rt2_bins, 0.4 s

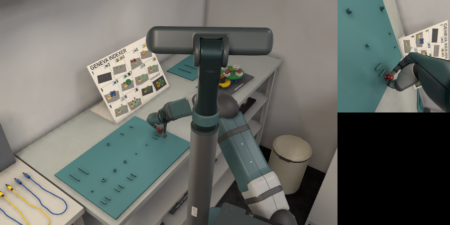R 481 568 28, 44 -4 -90, 10 100 0, 6, tips 15 31 124, 16 60 124, 6 43 71. Base. Camera -501 26 960, 71 36 -60, 45 -90 -1

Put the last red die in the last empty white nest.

0 128 128 131 128 128 128 255 127 129 128 128 128 128 128 128 126 128 128 128
